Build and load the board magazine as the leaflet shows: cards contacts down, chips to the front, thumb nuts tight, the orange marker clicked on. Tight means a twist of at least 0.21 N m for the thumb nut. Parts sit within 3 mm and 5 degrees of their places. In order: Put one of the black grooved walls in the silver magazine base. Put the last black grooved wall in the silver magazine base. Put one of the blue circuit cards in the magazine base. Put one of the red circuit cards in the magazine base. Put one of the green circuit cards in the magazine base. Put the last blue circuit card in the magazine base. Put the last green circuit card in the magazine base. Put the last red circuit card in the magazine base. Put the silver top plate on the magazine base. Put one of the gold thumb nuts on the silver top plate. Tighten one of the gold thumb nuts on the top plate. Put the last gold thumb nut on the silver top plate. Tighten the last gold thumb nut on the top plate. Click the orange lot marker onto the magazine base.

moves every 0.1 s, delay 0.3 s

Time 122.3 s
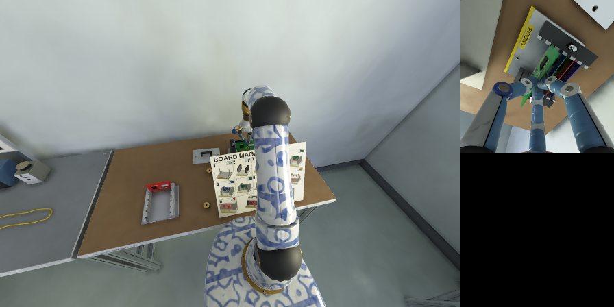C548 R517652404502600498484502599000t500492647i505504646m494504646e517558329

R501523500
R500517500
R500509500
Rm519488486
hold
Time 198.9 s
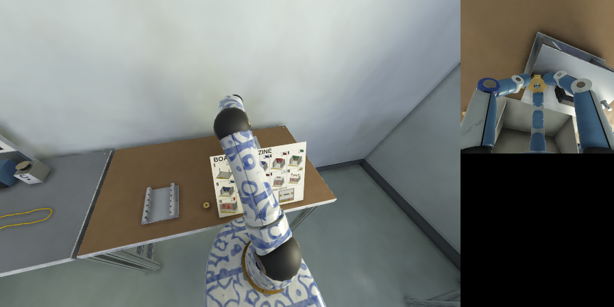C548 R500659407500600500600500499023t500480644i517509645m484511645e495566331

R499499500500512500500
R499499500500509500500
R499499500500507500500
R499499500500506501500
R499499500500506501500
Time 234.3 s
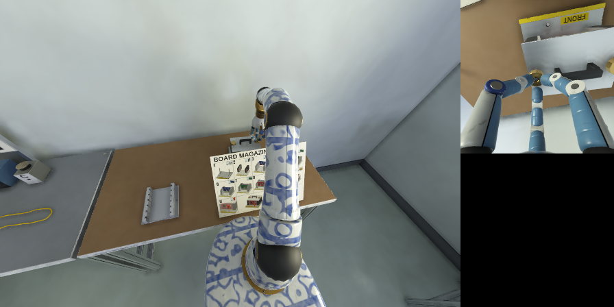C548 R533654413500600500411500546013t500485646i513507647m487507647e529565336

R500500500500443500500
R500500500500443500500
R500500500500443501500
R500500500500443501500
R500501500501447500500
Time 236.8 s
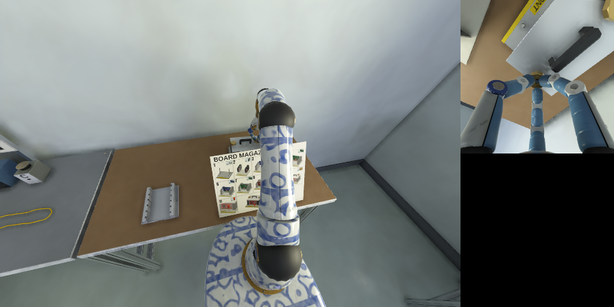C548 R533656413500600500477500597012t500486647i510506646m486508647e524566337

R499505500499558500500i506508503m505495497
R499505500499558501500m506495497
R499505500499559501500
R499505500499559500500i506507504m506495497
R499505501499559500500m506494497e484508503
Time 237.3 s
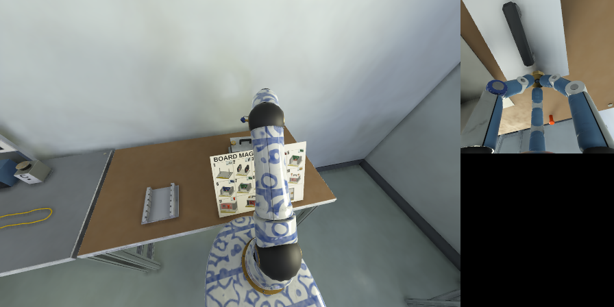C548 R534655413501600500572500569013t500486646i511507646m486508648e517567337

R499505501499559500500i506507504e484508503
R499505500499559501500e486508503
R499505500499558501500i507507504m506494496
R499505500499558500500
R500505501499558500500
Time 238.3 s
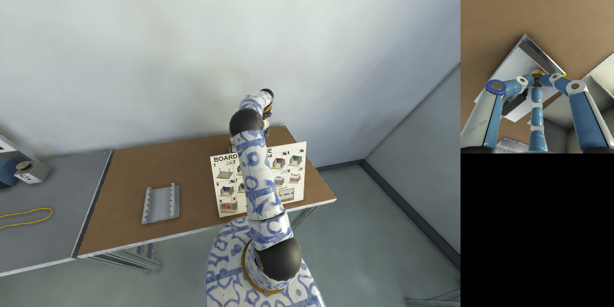C548 R534655413500600500523500403012t500486646i512507646m487507647e505572339

hold
Ri507509505
R501500500
R501497500500497500500
R501496500500478500500t500500499i507509504m503499498
R500498499501456500500i505505502m497503502
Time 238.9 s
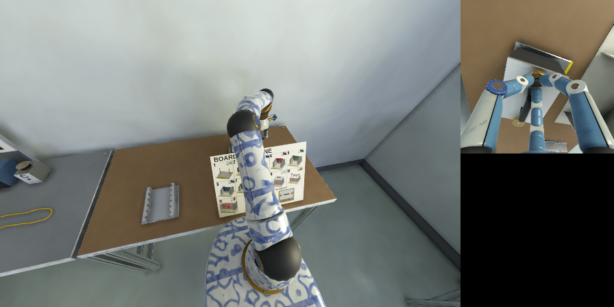C548 R534655413500600500492500400013t500485647i512506646m487506647e504574339

R499498500501445501500i497495497m495504503
R500498500501444500500i495493496
R500499501501443500500i495493497
R500500501501443500500
R500500500500443500500
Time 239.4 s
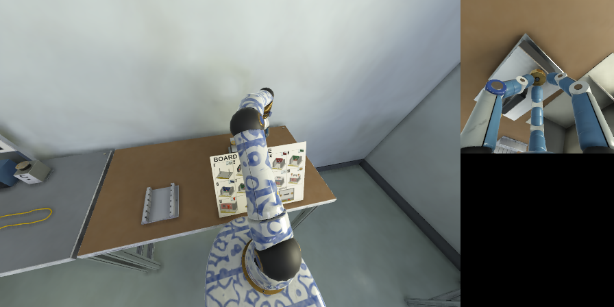C548 R534654412500600500544500410016t500485646i518514650m490506645e507571338

R500500500500443500500
R500499500501443500500
R500499500501443500500
R500500500500443500500
R500500501500444500500e509498500
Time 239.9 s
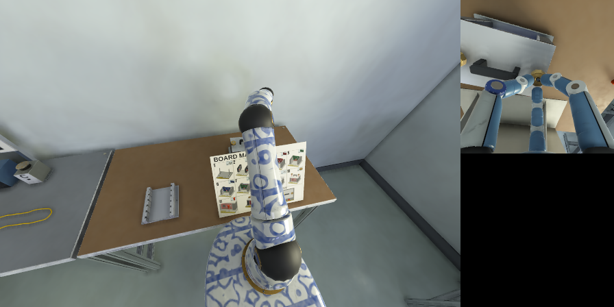C548 R533654412500600499600499494013t500485646i513507647m488507646e513568337

R500500500500443500500
R500500500500443501500
R501500500500443501500
R500500500501443500500
R499499500501443500500
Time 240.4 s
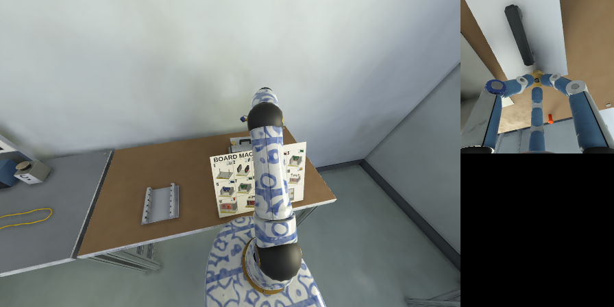C548 R533655413501600500555500583013t500485646i513507647m488507646e518566336

R499499500500443500500
R501500500500443500500
R500500500500443500500
R500500500501443500500
R500500500500443500500
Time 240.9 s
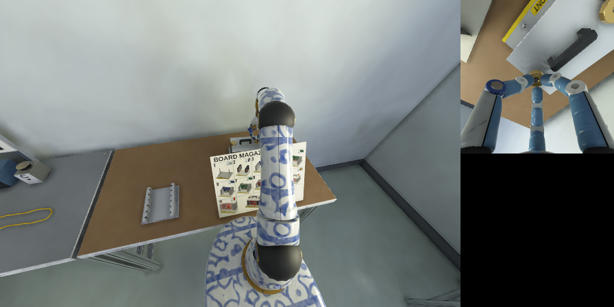C548 R533655413500600500455500589013t500485646i513507647m488507646e525565336

R500500500500443500500
R500500500500443500500
R500500500500444500500
R500500500500443500500
R500500500501443500500
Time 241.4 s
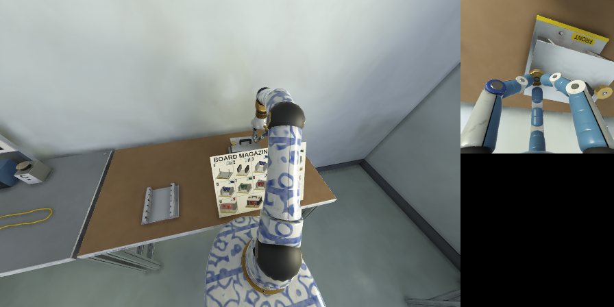C548 R533655413500600500400500505013t500485646i513507647m488507646e531565336

R500500500501443500500
R500500500500443500500
R500501500500447500500
R500505500500467501500
R500508500500491500500
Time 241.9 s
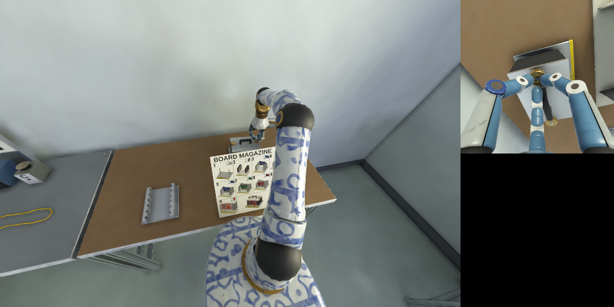C548 R533655413500600500446500416013t500485646i513507647m488507646e537566336

R500506500500521500500
R499505500500545500500
R500505501500556500500
R500505501500558500500i500502501m499500501
R499505501500559500500
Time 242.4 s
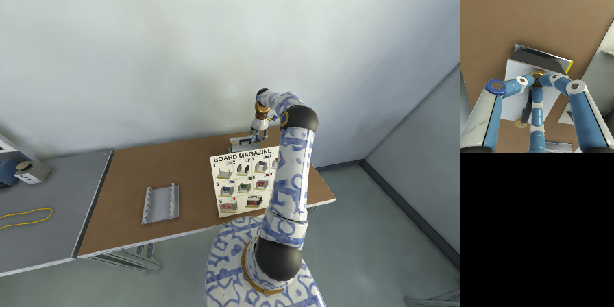C548 R533656413500600500481500402012t500485646i512506646m488507646e540568336

R499505500500559500500
R500504500500559500500i500503501
R500504500499558500500i500504502
R500504500499558500500m498501502e484501502
R499504500499558500500i501505502e483501502
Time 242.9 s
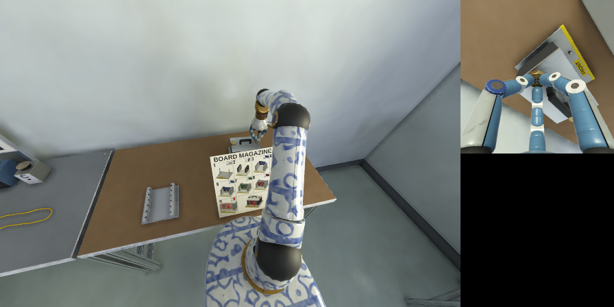C548 R533656413500600500406500466012t500485646i512505646m488507646e534566336

R499505500500559500500
R499505500499559500500i502505502
R500505500499559500500t500501500i502505502
R500505500499559500500i502505502m498501502
R499505499499558501500i503505502
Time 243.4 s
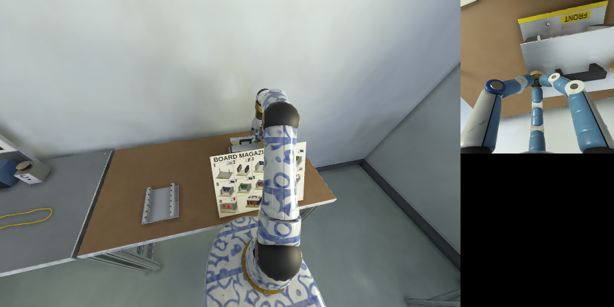C548 R533656413500600500423500564012t500485647i511506646m488507646e526565336

R499505499499558501500i503505502
R499505500499558500500m497500502
R499505500499559500500
R499505500499559501500i503503501
R499505500499559501500
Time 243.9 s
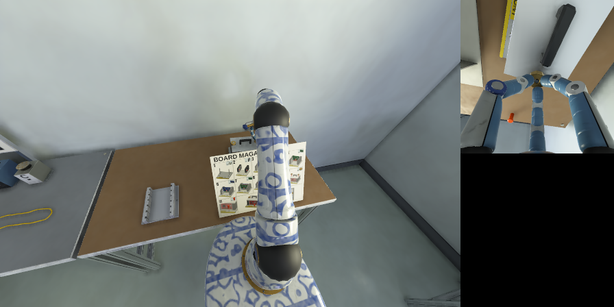C548 R533656413500600500518500598012t500486647i511508647m488508647e520566337

R499505500499558500500
R499505500499558500500i503502501
R499505500500558501500i503501501
R499505500500559501500m496499501e485507502
R499505500499559500500m495499501
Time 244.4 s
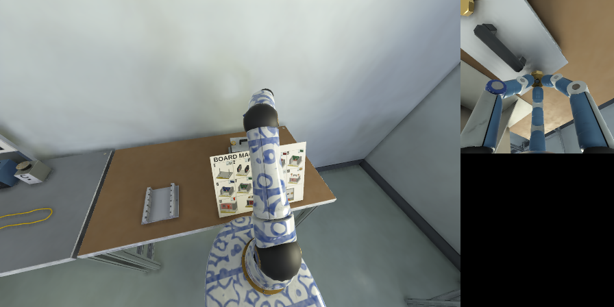C548 R534656413501600500594500533013t500486647i512509647m489508647e514568338

R498505500499558500500i502501502
R499505500499558500500
R499505500499559501500i503500502m495499502
R499505500499559501500
R499505500499555500500
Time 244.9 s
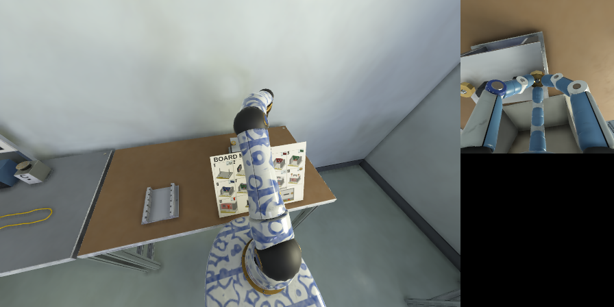C548 R534656413501600500576499435013t500486647i513509646m488508646e508571338

R499505500500535500500i503501502
R499505500500514500500
hold
R499505501m496501502
Rt500502499
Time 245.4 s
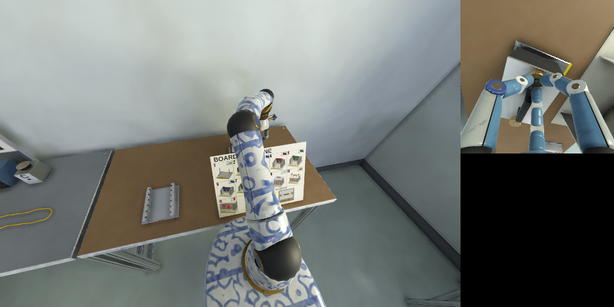C548 R534656412500600500494500400013t500485647i513507646m487506646e504574339

R499501501i503502503
R499497501500497500500m496502502
R499496500501478500500t500502499
R500497500501456500500t500500501m501501500
R500498500501445500500t500499501i499499499m503500499
R500499501501443500500i498499498
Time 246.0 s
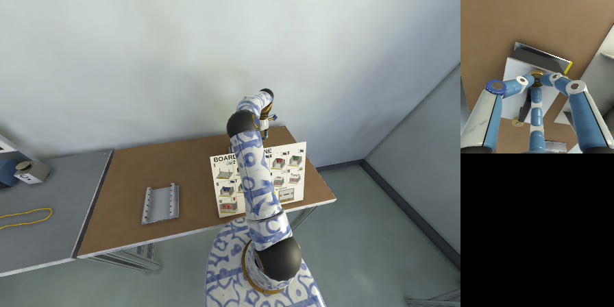C548 R534655412500600499494499400015t500486646i513507648m485507648e503574339

R500499500501443500500m502499499
R500500500500443500500e509496499
R500500500500443500500i499500499
R500500500500444500500
R500499500501443500500
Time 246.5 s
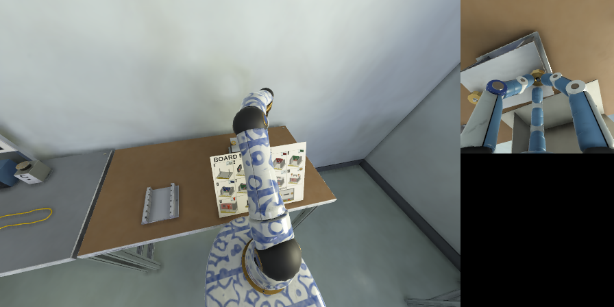C548 R534655412501600500577500436014t500485647i513507647m487508647e508570338

R500499500501443501500
R500500500500443500500
R500500501500443500500
R500500501501443500500
R500499500501443500500
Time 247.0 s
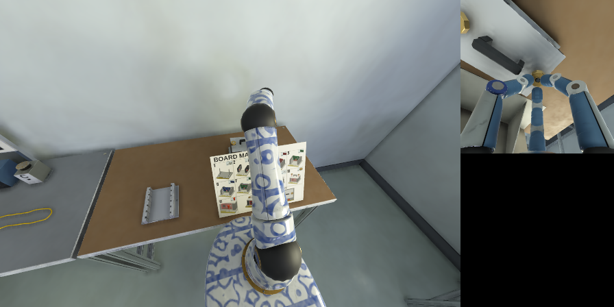C548 R533655413500600500594500535013t500485647i512507646m487507647e514567337

R500500499500443500500
R500500500500443500500
R500500500500444500500
R500499500500443500500
R500500500500443500500
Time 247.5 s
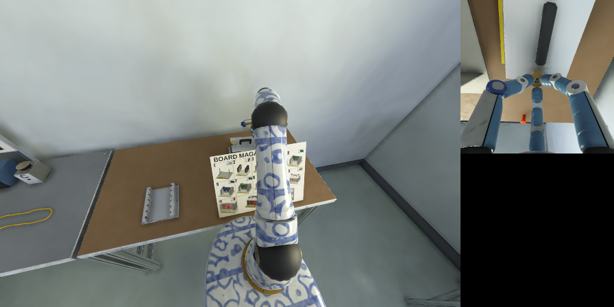C548 R533655413500600500516500599013t500485647i512507646m487507647e521565336

R500500501500443500500
R500500500500443500500
R500500500500443500500
R500500500501443500500
R500500500501443500500
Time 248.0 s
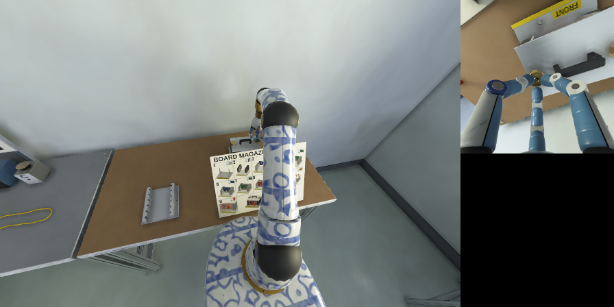C548 R533655413500600500422500563013t500485647i512507646m487507647e527565336

R500499500500444500500
R500500500500443500500e508502500
R500500500500443500500
R500500500500443500500
R500500500500443500500
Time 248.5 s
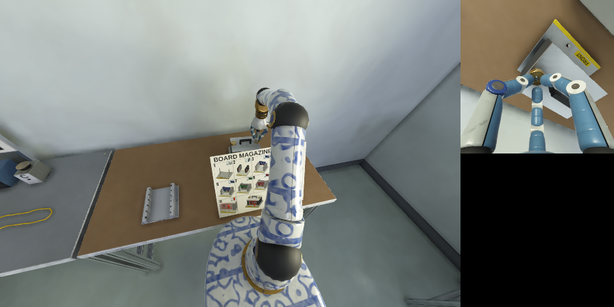C548 R533655413500600500407500464013t500485647i512507646m487507647e533566336

R500501500500447500500
R500505500500467500500
R500508500500491500500
R500507500500521500500
R501505500500545500500
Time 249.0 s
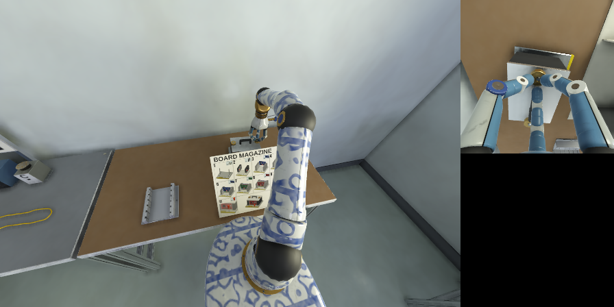C548 R533655413501600500483500402013t500485647i512507646m487507647e539567336

R500505501500556500500
R499505500500558500500i501501501
R499504500500559500500t500500499m495498501
R499504500499559500500i501502502
R499504500499559500500m494498502
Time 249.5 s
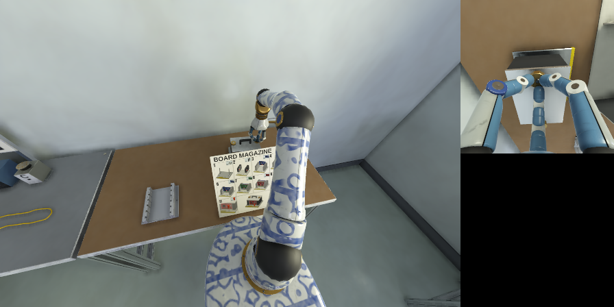C548 R533656413500600500445500417011t500486647i512506646m491509646e537567336

R500504501499559500500i502504502
R500504501499558500500t500501500m494500502
R500504500499558500500
R499504500499559500500i503505503m494500503
R499504500499559500500t500501500i504506503m494500503
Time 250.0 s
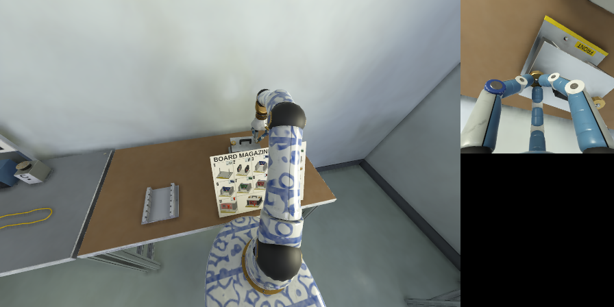C548 R533656413500600500400500507011t500485646i511505645m489507646e530566336

R499504500499558500500m494500503
R500505500499559500500
R500505500499559500500i505506503
R500505500499559500500m494500503
R500505499499558500500t500501500e483504502
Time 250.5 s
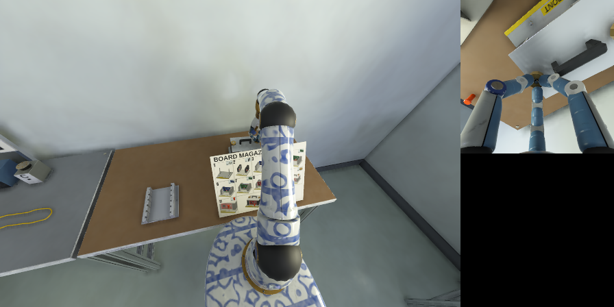C548 R533656413500600500456500590011t500485647i511506646m488507646e524566337

R499505499499558500500i505505503
R499505500499558500500m493500503
R500505500499559500500i506504502
R500505499499559501500
R499505499499559501500t500499500
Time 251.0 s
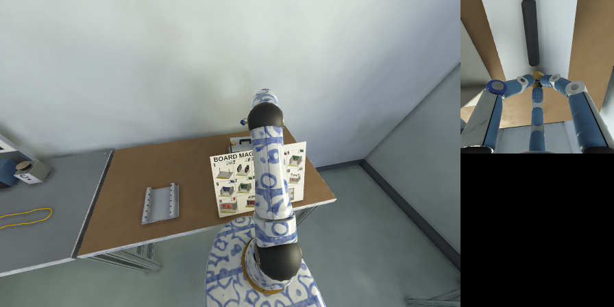C548 R534656413500600500556500583012t500486647i511508647m488508647e517567337

R499505499499558500500i506503502
R499505500499558500500
R499505500499559501500m491499503
R499505499499559501500i505502503
R499505499499558500500
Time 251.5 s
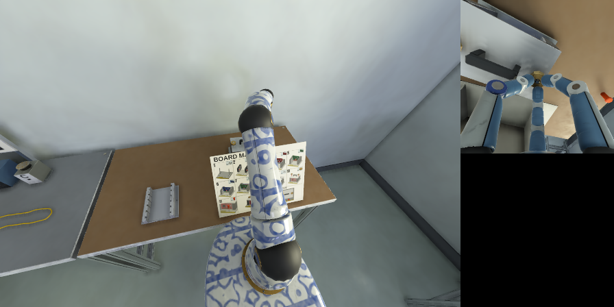C548 R534656413501600500600499492013t500486647i512509646m489508646e511569338

R499505500499558500500i505502503
R499506500499559500500m491501503e486511503
R499506500499555501500e487511503
R499506500500535501500
R499506500500514500500t500501500
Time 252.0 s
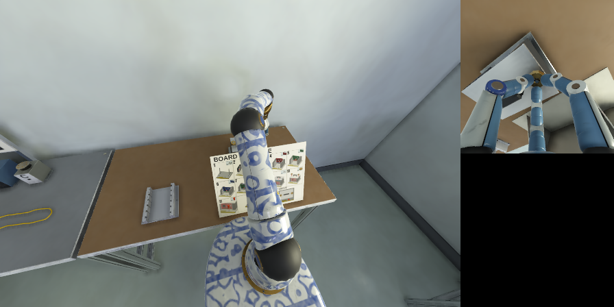C548 R534656413501600500543500410013t500485647i513507646m488506647e506572339

Rm492502503
Rm492503503
R499505500m492503502
R499500500
R499496500500497500500m493504502
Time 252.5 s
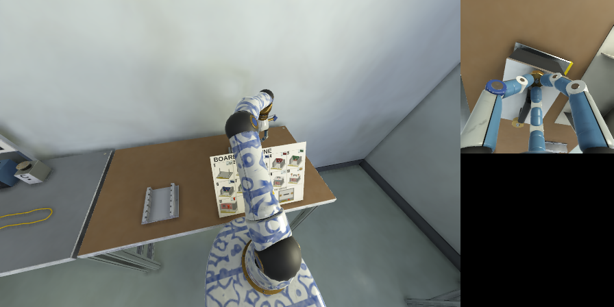C548 R534656413500600500492500400013t500485647i512507646m487505647e502575340

R499495500500478500500t500501499
R499496500501457500500i499499499
R500498501501445500500i496498498m503500500
R500499501501443500500m506498499
R500499500501443500500m506498498
R500500500501443500500
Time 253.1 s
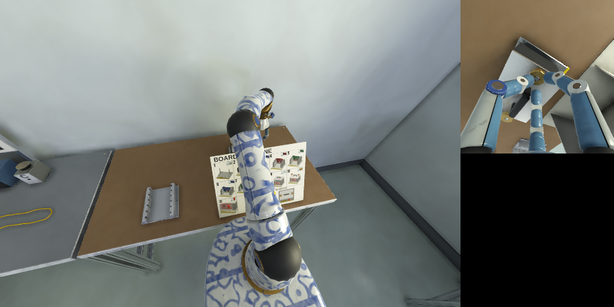C548 R534655412500600500524500403020t500486646i517510649m481509648e504573338

R500500500501443500500
R500500500500443500500m501500500
R500499500500443500500
R500499500501443500500
R500500500501443500500
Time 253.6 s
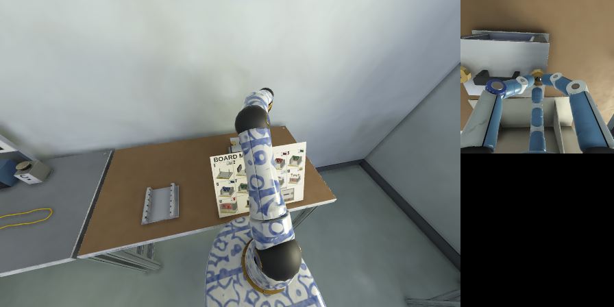C548 R533655413500600500596500473014t500486646i513508647m487507647e510569337

R500500500500443500500
R501500501500444500500
R501500500500443500500
R500499500501443500500
R499499500501443500500
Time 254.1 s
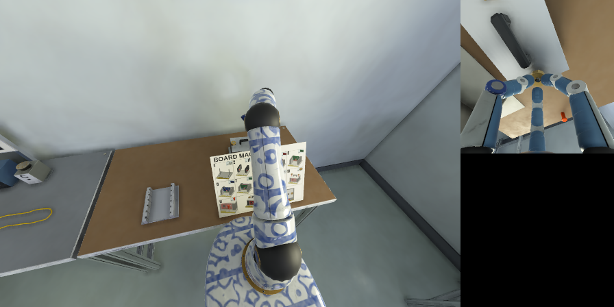C548 R533655413500600500571500570013t500486646i513508647m487508647e516567337

R499500500500443500500
R500500500500443500500e509500500
R501500500500443500500
R500500500500444500500
R500500500500444500500
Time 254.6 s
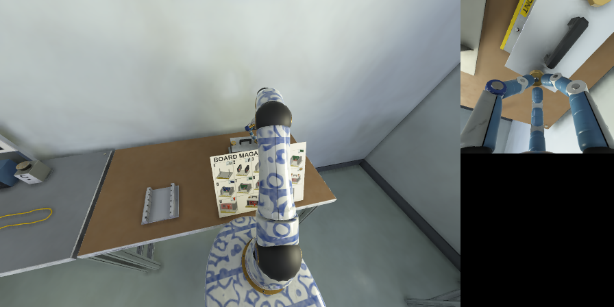C548 R533655413500600500475500597013t500486646i513508647m487508647e523565336

R500500500500443500500
R500500500500442500500
R500500500500443500500
R500500500501443500500
R500500500501443500500
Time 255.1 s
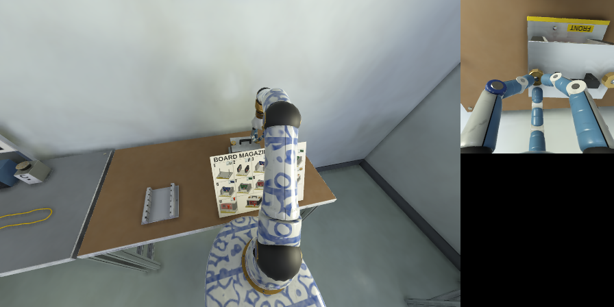C548 R533655413500600500404500526013t500486646i513508647m487508647e528565336

R500499500500443500500
R500500501500443500500
R500500500500443500500
R500501500500447500500
R500505500500467500500
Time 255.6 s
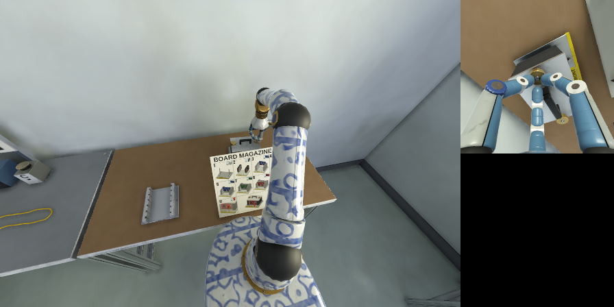C548 R533655413500600500430500429013t500486646i513508647m487508647e535566336

R500508500500491501500
R500507500500521500500
R500504500500545500500
R499504500500556500500i500501500
R498503500500558500500m496499501
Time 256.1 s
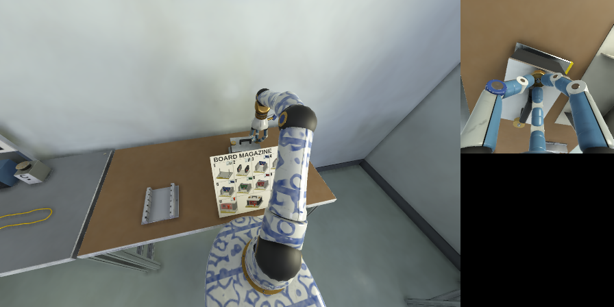C548 R533656413500600500492500400013t500486646i513508647m488508647e539568336

R498503500500558500500
R498503501500559500500i499503501m496500501
R498503500499559500500i499504501
R498503501499558500500i498505501m496501501
R499503501500558500500m496501502
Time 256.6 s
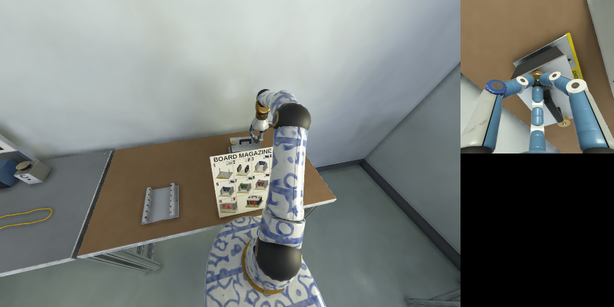C548 R533657413500600500416500446011t500486646i513505646m489507646e534566336

R499503501500558500500i498506502m497502502e484500501
R499503501500558500500
R499503501499558500500i499506502m497503502
R499503500499558500500i501507502
R499503500499559500500i503506502
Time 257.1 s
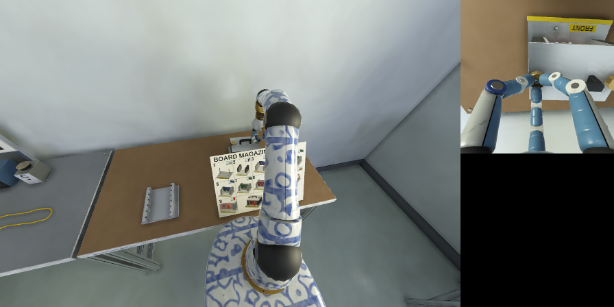C548 R533657413500600500411500546011t500486646i512505646m488505646e527566337

R499503500500558500500i504505502m495499502
R500503500500558500500i505503502m495498502
R500503499499559500500m495497502
R500504499499558500500i505502501
R500504499499558500500i506501502m495496502
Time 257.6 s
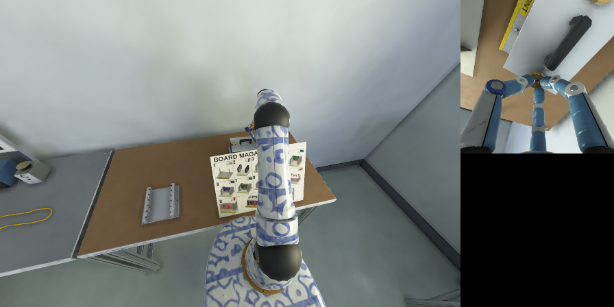C548 R533656413500600500495500600013t500485646i509509646m488510646e521566337

R499504498499558501500m494495502
R499504499499558501500i504502501m494495502
R500504499499558500500i503502501e485507502
R500504499499559500500i500500499m493496502e484508502
R498502499499555500500i498498499
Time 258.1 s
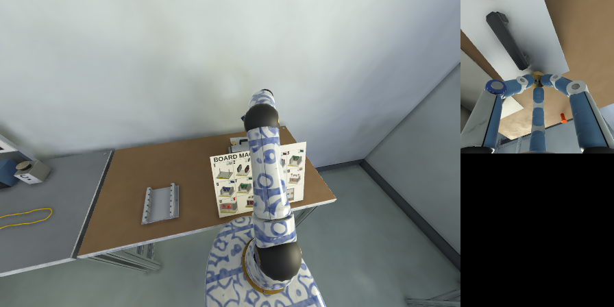C548 R534656413500600500584500554013t500486646i513507647m489509647e515568338

R498498499500535501500i497498499
R499494500500514501500m492499502
R500493500
R500494500t500497500i501501499m499504499
Rt500491501i507504500m497507499
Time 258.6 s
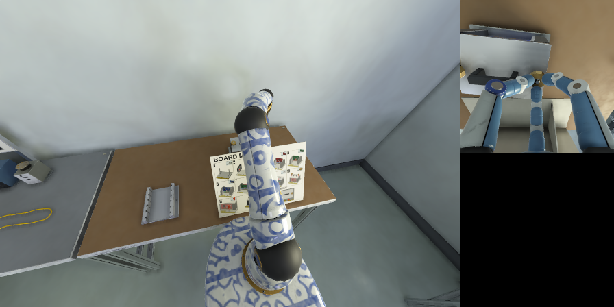C548 R534656412500600500594500466014t500486646i515509647m487504647e509570338

Rt500487500i511506500m494509499
hold
Rt500494500
hold
hold
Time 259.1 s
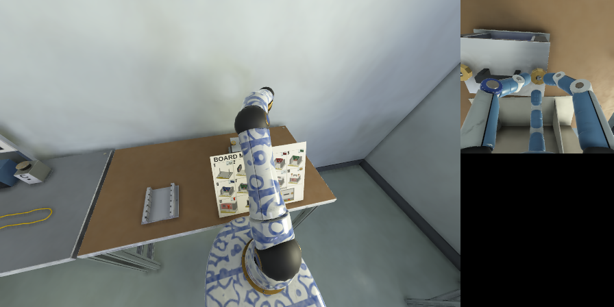C548 R533654412500600500593500464028t500478647i518511646m480510647e509570338

hold
R501506500500501499500
R502511500501503499500
R502513500
R502512499500502500500
R501507500500501500500
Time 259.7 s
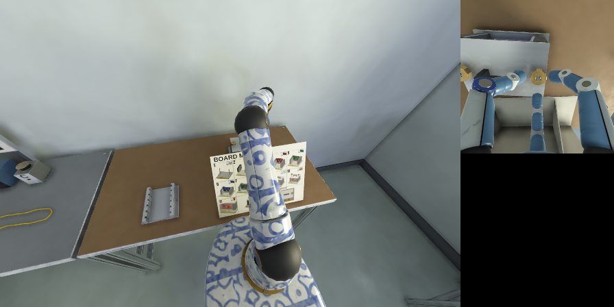C548 R534655413500600500593500463039t500472647i524514647m476514647e509570338

R500502500
hold
hold
Rt500503500i498499500m503498500
R500500500t500505500i496498500m505497500
